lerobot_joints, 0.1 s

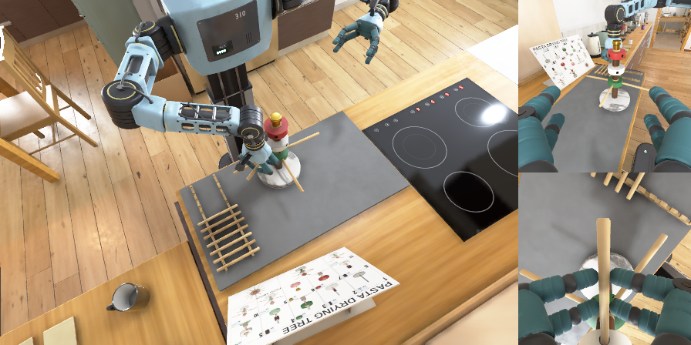R joints 99 32 -107 98 94 -76 -145, 478 -100 195, 3 1 -100, -87 -50 -3, 9, tips 19 -13 107, 19 12 108, -19 12 108, -19 -13 108. L joints 112 130 -110 122 -31 73 -172, 320 332 347, 41 -87 -27, -91 -42 -4, 100, tips 19 58 131, 19 -58 131, -19 -58 131, -19 58 131. Torso joints 865. Base. Camera 886 -229 939, -46 14 -88, 44 89 -9
{"right_j1.pos": 98.6, "right_j2.pos": 32.0, "right_j3.pos": -106.8, "right_j4.pos": 97.8, "right_j5.pos": 94.5, "right_j6.pos": -75.7, "right_j7.pos": -145.4, "right_grip.pos": 8, "right_thumb_x.pos": 18.6, "right_thumb_y.pos": -12.8, "right_thumb_z.pos": 107.4, "right_index_x.pos": 18.6, "right_index_y.pos": 11.9, "right_index_z.pos": 107.9, "right_middle_x.pos": -18.6, "right_middle_y.pos": 12.3, "right_middle_z.pos": 107.7, "right_ring_x.pos": -18.6, "right_ring_y.pos": -12.6, "right_ring_z.pos": 108.0, "left_j1.pos": 112.5, "left_j2.pos": 130.4, "left_j3.pos": -110.1, "left_j4.pos": 122.1, "left_j5.pos": -31.5, "left_j6.pos": 73.3, "left_j7.pos": -171.6, "left_grip.pos": 89, "left_thumb_x.pos": 18.9, "left_thumb_y.pos": 57.9, "left_thumb_z.pos": 131.1, "left_index_x.pos": 18.6, "left_index_y.pos": -57.9, "left_index_z.pos": 131.3, "left_middle_x.pos": -18.6, "left_middle_y.pos": -57.9, "left_middle_z.pos": 131.3, "left_ring_x.pos": -18.6, "left_ring_y.pos": 57.5, "left_ring_z.pos": 131.2, "t1.pos": 865.0, "forward.pos": 0.0, "left.pos": 0.0, "turn_left.pos": 0.0}

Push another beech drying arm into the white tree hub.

{"right_j1.pos": 98.6, "right_j2.pos": 31.9, "right_j3.pos": -106.8, "right_j4.pos": 97.7, "right_j5.pos": 94.4, "right_j6.pos": -75.7, "right_j7.pos": -145.5, "right_grip.pos": 19, "right_thumb_x.pos": 18.6, "right_thumb_y.pos": -19.4, "right_thumb_z.pos": 107.9, "right_index_x.pos": 18.6, "right_index_y.pos": 19.5, "right_index_z.pos": 108.4, "right_middle_x.pos": -18.6, "right_middle_y.pos": 18.9, "right_middle_z.pos": 108.2, "right_ring_x.pos": -18.6, "right_ring_y.pos": -19.2, "right_ring_z.pos": 108.5, "left_j1.pos": 112.5, "left_j2.pos": 130.3, "left_j3.pos": -110.1, "left_j4.pos": 122.1, "left_j5.pos": -31.5, "left_j6.pos": 73.2, "left_j7.pos": -171.6, "left_grip.pos": 89, "left_thumb_x.pos": 18.8, "left_thumb_y.pos": 58.0, "left_thumb_z.pos": 131.1, "left_index_x.pos": 18.6, "left_index_y.pos": -58.2, "left_index_z.pos": 131.2, "left_middle_x.pos": -18.6, "left_middle_y.pos": -58.2, "left_middle_z.pos": 131.2, "left_ring_x.pos": -18.6, "left_ring_y.pos": 57.8, "left_ring_z.pos": 131.1, "t1.pos": 865.0, "forward.pos": -0.1, "left.pos": 0.1, "turn_left.pos": 0.0}
